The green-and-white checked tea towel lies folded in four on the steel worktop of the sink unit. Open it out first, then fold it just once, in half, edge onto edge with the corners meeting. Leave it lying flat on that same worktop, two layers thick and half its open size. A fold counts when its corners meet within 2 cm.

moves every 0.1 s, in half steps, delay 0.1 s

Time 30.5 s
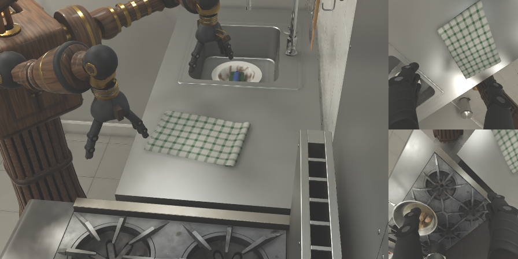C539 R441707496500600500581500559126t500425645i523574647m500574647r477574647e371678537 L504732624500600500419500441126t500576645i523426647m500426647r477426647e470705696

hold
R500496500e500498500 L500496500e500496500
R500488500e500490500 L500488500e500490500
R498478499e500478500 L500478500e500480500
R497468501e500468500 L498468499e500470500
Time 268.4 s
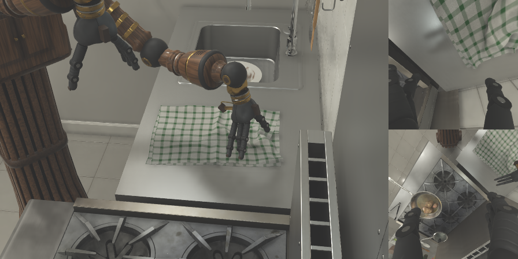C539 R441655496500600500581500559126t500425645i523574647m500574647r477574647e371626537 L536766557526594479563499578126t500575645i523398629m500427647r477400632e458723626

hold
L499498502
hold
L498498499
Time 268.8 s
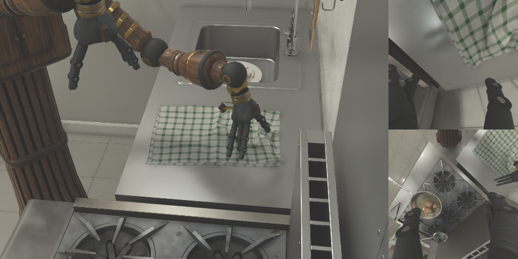C539 R441655497500600500581500559126t500425645i523574647m500574647r477574647e371626537 L536766558526594479563500578126t500575645i523398629m500427647r477400632e458724626

L498498499
hold
hold
L505504504501496498500t500492500m500508500r500497497
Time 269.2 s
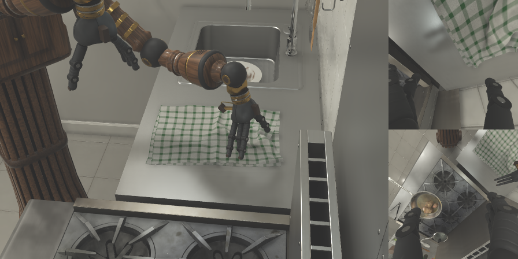C539 R441655496500600500581500559126t500425645i523574647m500574647r477574647e371626537 L536765557526594479563500578126t500575645i523398629m500427647r477400632e458724627

L509508505499492497500t500489500m500512500
L509510505499490497500t500489500m500511500
L510510507499492497500t500491499m500511499
L510510507499492497500t500493499m500511499
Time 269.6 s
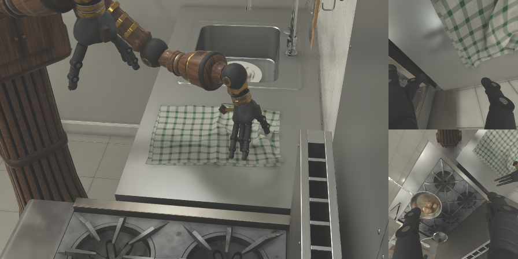C539 R441655496500600500581500559126t500425645i523574647m500574647r477574647e371626537 L538767558529594480559499581109t500565646i523398629m500438647r477401632e457724627

L512510508499492497500t500494500m500511500
L511510506500490500500t500494499m500512500
L511508506500490500500t500493499m500513500
L510508503499492497500t500492500m500512500
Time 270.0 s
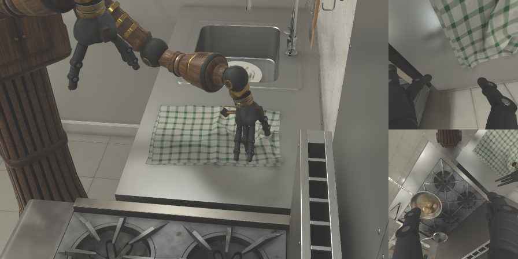C539 R441655496500600500581500559126t500425645i523574647m500574647r477574647e371626537 L540769560531593481554499584089t500558645i523398629m500451647r477401632e458723626

L511510506499492497500t500491500m500512500
L510510507499492497500t500491500m500512500
L510508507499492497500t500491500m500512500
L510510507499492497500t500491500m500512500
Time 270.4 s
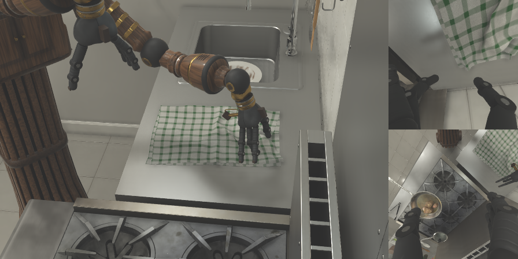C539 R441655496500600500581500559126t500425645i523574647m500574647r477574647e371626537 L543772561533593482548499588066t500549645i523398629m500465647r477401632e458723626

L511510506499490497500t500491500m500511500
L511510506501490498500t500489500m500505500
L511510506501492498500t500488500m500504500
L511510506499492497500t500488500
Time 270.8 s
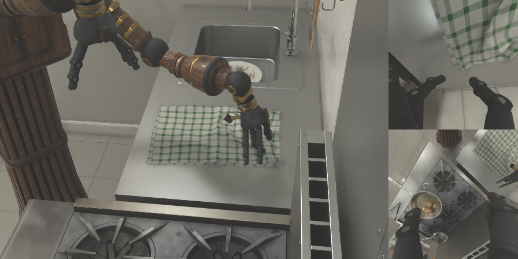C539 R441655496500600500581500559126t500425645i523574647m500574647r477574647e371626537 L546774562536592485542499591044t500539645i523398629m500478647r477401632e458723625

L511510506499492497500t500488500
L511508506499492497500t500499500m500502500
L510508507499492497500t500496499i500502502m500509498r500498498
L511508506499490497500t500494500i500499500m500500501r500496497
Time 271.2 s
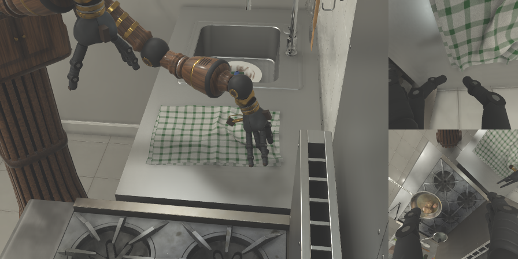C539 R441655496500600500581500559126t500425645i523574647m500574647r477574647e371626537 L548777563538591486536499593031t500528645i523398629m500479647r477401632e458722624

L511510506499490497500t500493498i500501501m500505498r500497497
L511510506499492497500t500497500i500499499m500496501r500496496
L510510507501492498500t500498500
L511510506501492498500
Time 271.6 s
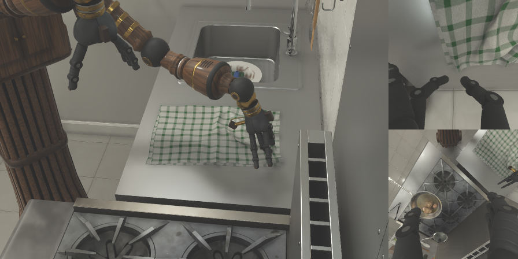C539 R441655496500600500581500559126t500425645i523574647m500574647r477574647e371626537 L551779565541591488530499596022t500523644i523399630m500484646r477399630e459721623

L509512505499492497500
L510512503498492499500
L508512502500494500500
L506512502
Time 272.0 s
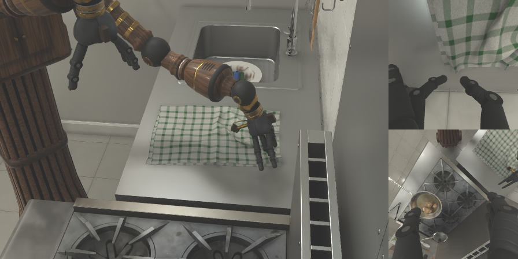C539 R441655496500600500581500559126t500425645i523574647m500574647r477574647e371626537 L553782566542590490523500597025t500523645i523399630m500480647r477397629e459720621

L506514502
L506514502
L504516501
L502516501
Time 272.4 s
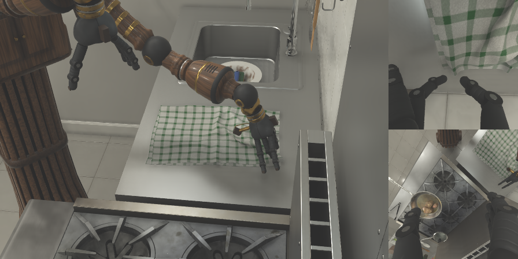C539 R441655496500600500581500559126t500425645i523574647m500574647r477574647e371626537 L555785566542590491522499597025t500523645i523399630m500480647r477397629e460718619

L503514499
hold
hold
hold
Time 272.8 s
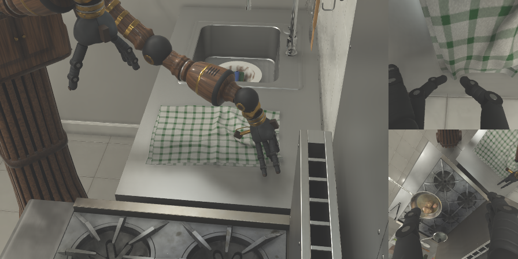C539 R441655496500600500581500559126t500425645i523574647m500574647r477574647e371626537 L555788566542590491522499597025t500523645i523399630m500480647r477397629e461716617

hold
hold
L501500503
hold
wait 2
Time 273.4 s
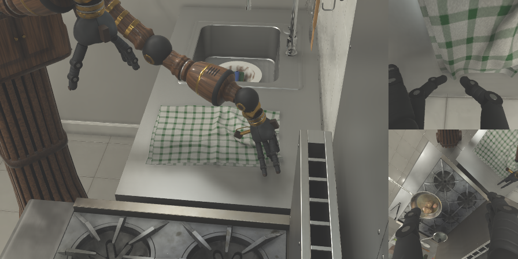C539 R441655496500600500581500559126t500425645i523574647m500574647r477574647e371626537 L556788566542590491522499597025t500523645i523399630m500480647r477397629e461716617

L500508500
L500516500
L498518499
L498516499
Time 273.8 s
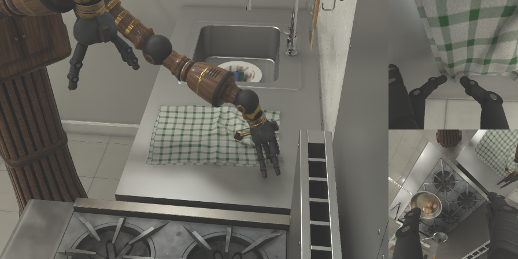C539 R441655496500600500581500559126t500425645i523574647m500574647r477574647e371626537 L556791566542590491522499597025t500523645i523399630m500480647r477397629e461715616

L500510500
hold
hold
L500500500t500496500m500505500
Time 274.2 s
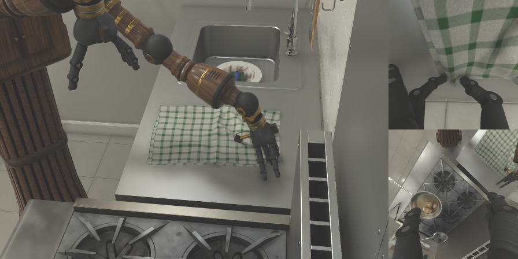C539 R441655496500600500581500559126t500425645i523574647m500574647r477574647e371626537 L556792566542590491522499597025t500522645i523399630m500480647r477397629e462713615

L499500497
L499500496t500496500m500505500
Lt500496500m500506500
L499500497t500496500m500505500
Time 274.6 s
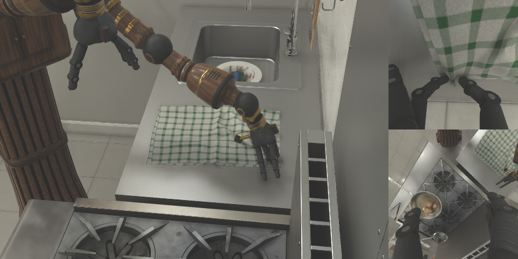C539 R441655496500600500581500559126t500425645i523574647m500574647r477574647e371626537 L556792566542590491522499597017t500519645i523399630m500485647r477397629e462713614

L499500497t500496500m500506500
Lt500496500m500506499
L498500499t500496500m500506499
Lt500496500m500505500
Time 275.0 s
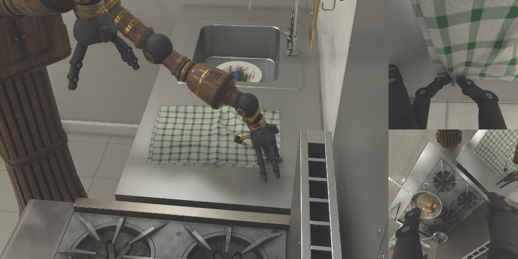C539 R441655496500600500581500559126t500425645i523574647m500574647r477574647e371626537 L555792565542590491522499597006t500515645i523399630m500491647r477397629e462712613

Lt500496500m500505500
L500500500t500496500m500504500
Lt500495500m500506500
hold
